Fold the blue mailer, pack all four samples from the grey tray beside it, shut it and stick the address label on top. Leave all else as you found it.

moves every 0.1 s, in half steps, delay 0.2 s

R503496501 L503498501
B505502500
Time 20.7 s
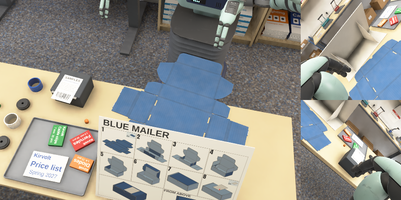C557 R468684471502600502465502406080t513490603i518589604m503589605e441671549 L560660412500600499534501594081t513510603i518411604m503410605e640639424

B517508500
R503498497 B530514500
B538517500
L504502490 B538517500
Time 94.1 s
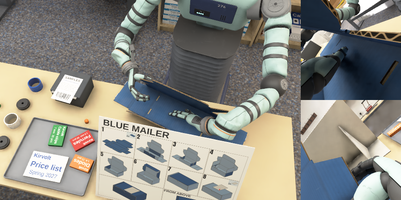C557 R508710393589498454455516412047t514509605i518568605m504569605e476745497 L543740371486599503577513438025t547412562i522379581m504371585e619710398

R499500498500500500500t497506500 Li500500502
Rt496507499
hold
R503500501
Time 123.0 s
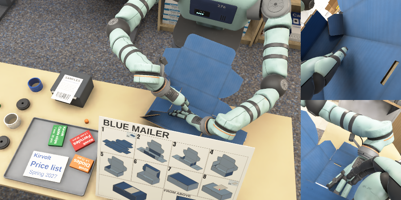C557 R528712382513593534579511440045t513511604i518568606m504568606e476686443 L543740371486599503577513438025t547412562i522380581m504371586e619710398

R488494512514492518500
R484492513518492523500 Li500501502m502523519
R484492513518492523500t499500501
R484492513516492523500
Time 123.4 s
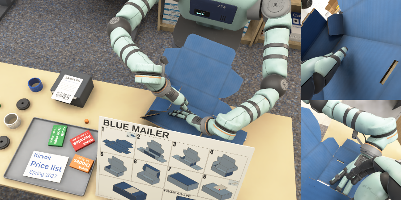C557 R526711383505592540580520444042t513513604i518568606m504568606e478683441 L543740371486599503577513438025t547412562i522379581m504371585e619710398

R482492514516492523500t499499500 Li500503503
R481492512516492523500 Li500503504m502523518
R481490512515492520500t500499500 Li500502503
R479488513508494508500 Li500501501
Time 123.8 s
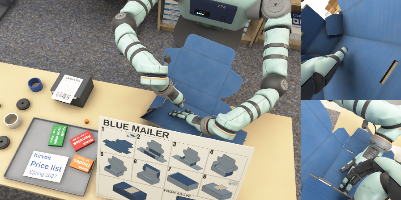C557 R522709386486585551578541452043t513512605i518568606m504568606e483676439 L543740371486599503577513438025t547412562i522379582m504371585e619710398

R478488514497498493500 Li500503503m502523518
R474488515490500482500 Li500501500
R471486514487500475500 Li500500499
R472486512486500473500t500501500
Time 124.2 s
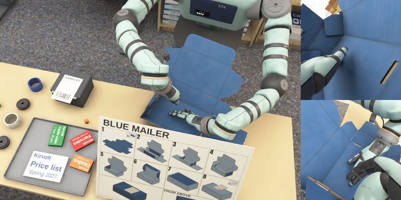C557 R517706389480581555577548458045t512510605i518568606m504568606e482673439 L543740371486599503577513438024t547412562i522380583m504371586e619710398

R474488511487500475500t500501499 Li500499499
R484492509494500485500 Li500499498
Li500500498
R502500499500500500500t500500501 Li500503502
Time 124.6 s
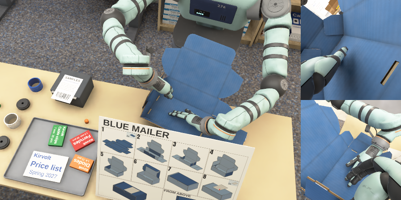C557 R512704392495589546584528454045t513511605i518568606m504568606e471677446 L543740371486599503577513438024t547412562i522380582m504371586e619710398

Rt500500501 Li500500498m502522517
Li501500497
R498498501t500500499i500497500m500497500
R496498502i500495500m500494500 Li500501499
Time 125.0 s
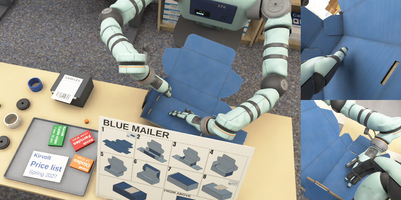C557 R511704392497589545585526454045t513510605i518568606m504568606e470678447 L543740371486599503577513438024t547412562i522380583m504371586e619710398

R495498504i500495500 Li500498496
R493498505i500494500m500494500 Li500499500
R493498503t500500501i500494500m500494500 Li500499500
R494496502i500494500m500494500 Li500499501
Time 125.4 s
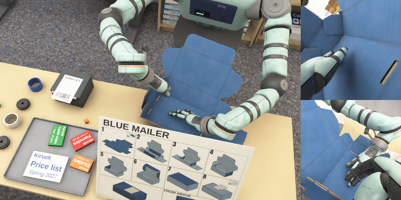C557 R511704392497589545585526454041t512510604i518564606m504563606e469678447 L543740371486599503577513438025t547412562i523380579m504371585e619710398

R495496504i500494500m500494500 Li500501502
R493496505t500501500i500493500m500494500 Lm501523518
R493498505i500493500m500494500
Ri500493500m500494500 Lm501523519
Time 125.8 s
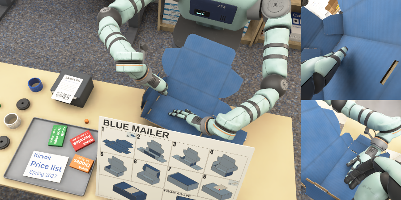C557 R509704393497589545585526453034t512509605i518557606m504556606e468678448 L543740371486599503577513438026t547412562i523378579m504371585e619710398

Ri500493500m500494500 Li500501501
R500498500i500493500m500494500
Ri500493499m500494499 Li500501502
Rt501508500i499495498m500498499
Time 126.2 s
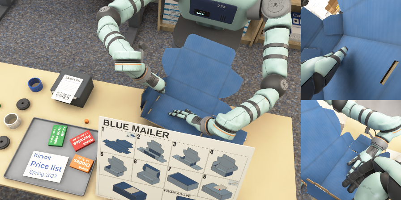C557 R508704394497589545585526453025t512510605i518548606m504548606e468678448 L543740371486599503577513438025t547412562i523379580m503371585e619710398

Rt502523496i498488495m500494497 Lm502524519
Rt503536489i498482490m500491495
R501498502t504538483i498479486m501489493 Li499502502
Rt503529486
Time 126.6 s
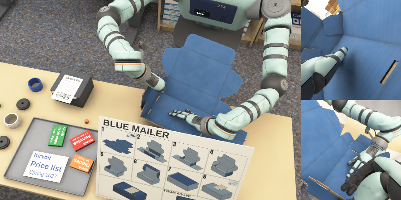C557 R508704394497589545585526454010t513518604i517539604m504543604e468677448 L543740371486599503577513438025t547412562i523379581m504371585e619710398

Rt504531484i497477485m502490495
Rm502490496 Li500501501
Rt504532483i496477484m502489495
hold
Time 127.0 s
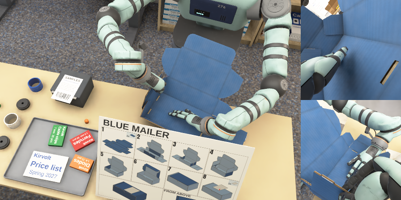C557 R508704394497589545585526453000t513527603i517536603m503538602e467677448 L543740371486599503577513438025t547412562i522379581m504371585e619710398

L503508501m502524518
L503500501
Rt505534482i496479485 L505492502
L509486501i500500499m501522516
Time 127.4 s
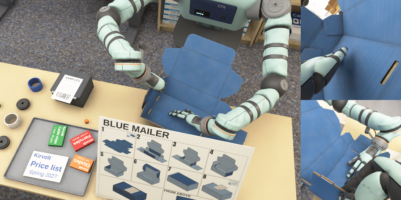C557 R508704394497589545585526454000t513526603i517535603m504536603e467677448 L543740371486599503577513438024t547412562i522380582m504372586e619709398

L511480500496498491500i500499499m501521514
L509474501497494493500m501518511
L510468502498484494500m501513507
L512462503500476494500m500505503
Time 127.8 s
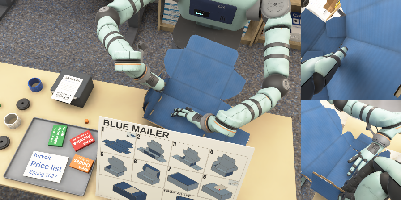C557 R508704394497589545585526454000t513526603i517534603m504536603e467677448 L544736371489599502578509438018t547412562i522380582m504384597e620707397

L515456505500472494500m499488494
L519452505500470496500m499481488
L525448502502470495500m499483488
L527446502502470495500m499490491
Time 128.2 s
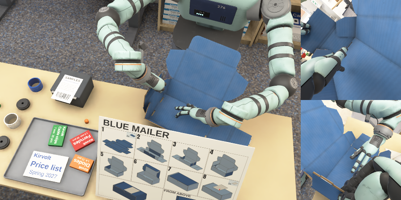C557 R508704394497589545585526454000t513526603i517534603m504536603e467677449 L547728371493600500587506451015t547413562i522379581m505391602e626704396

L529442501502470495500m500495495e529476496
L533438501502470495500
L536434504501470497500m500499499
L536436509501474497500m500499499
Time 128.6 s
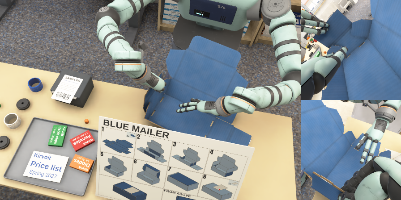C557 R508704394497589545585526454000t513526603i517534603m504536603e467677449 L552717371497600499596502473023t547412562i522379581m504375590e635698394

L523458508501484497500m500499498
R499498503
hold
L500498500m500496495
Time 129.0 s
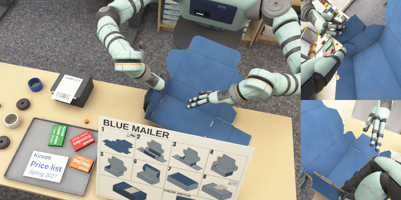C557 R508703394497589545585526454000t513526603i517534603m504536603e467677449 L558705372499600499600501491023t547412562i522379581m504374590e642691394

Lm500496495
Lt509507504i499504505m500497497
Lt519528517i498513513m500508506
Lt512552532i497520517m500520512
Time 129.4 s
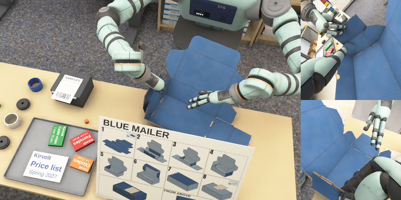C557 R508704394497589545585526454000t513526603i517534603m504536603e467677449 L558705372500600500600500491023t547412562i522379581m504375590e642691394

Lt483571537i496526517m500530514
Lt451573525m500526508
Lt457546511i499512505
Rt506534482m501490493 Lt472525499
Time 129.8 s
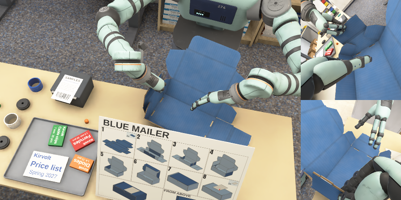C557 R508704394497589545585526454000t513526603i517534603m504536603e467677449 L558705372500600500600500491051t561460593i519399599m504394602e642691394

Lt488511497
hold
Lt497503499
hold
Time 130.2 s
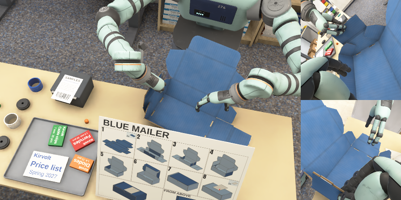C557 R508704394497589545585526454000t514525603i517534602m504536603e467677449 L558705372500600500600500491081t516508604i518411604m504410605e642691394

hold
hold
hold
hold
hold
hold
hold
hold
hold
hold
hold
hold
hold
hold
hold
Rt506535481i496480486m501489492
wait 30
R500496500
R498496496 L499496498 B498500500
R497498493 L496496491 B495500500
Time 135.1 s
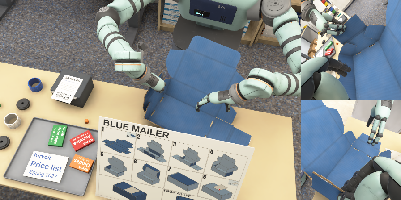C557 R508704394497589545585526454000t514525603i517534602m504536603e467677449 L558705372500600500600500491081t513511603i518411604m504410605e642691394

R496496491500500500500 L495496489 B492500500
R495496487i497481487m501488492 L494496485 B490500500
R492496482 L492496482 B488500500
R490498476 L492498477 B487500500
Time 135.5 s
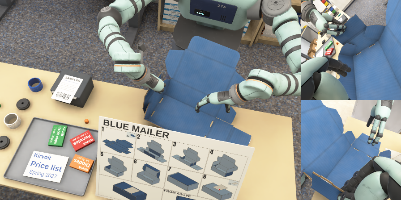C557 R508704393497589545585526454000t514525603i517534602m504536603e469677449 L558705371500600500600500491081t513511603i518411604m504410605e642690396

R492498475 L491496473 B486500500
R491496473 L489496474 B485500500
R492496475 L490496476 B485500500
R491496478 L492496477 B486500500
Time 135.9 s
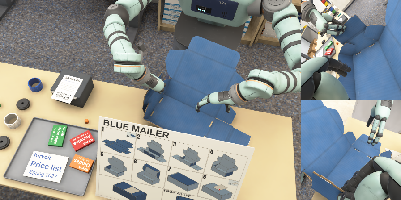C557 R508704393497589546585526454000t514525603i517534603m504536603e476676451 L558705371500600500600500491081t513511603i518411604m504410605e639690400

R491496480 L492498477 B487500500
R492498482 L491498480 B489500500
R495498487 L494496485 B491500500
R496498491 L495498489 B493500500
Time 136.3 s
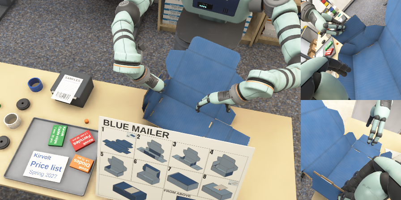C557 R508704393498589546585526454000t514525603i517534603m504535603e486673452 L558705371500600500600500491081t513511603i518411604m504410605e636688405

L496498495 B496500500
hold
R500498504
hold
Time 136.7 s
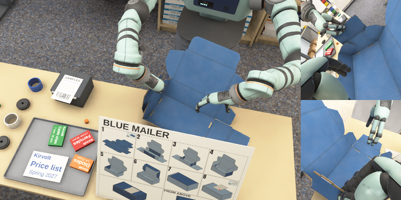C557 R508704393497589545585526454000t514525603i517534603m504535603e494671452 L558705371500600500600500491081t513511603i518411604m504410605e635688408

hold
hold
L502496504
hold
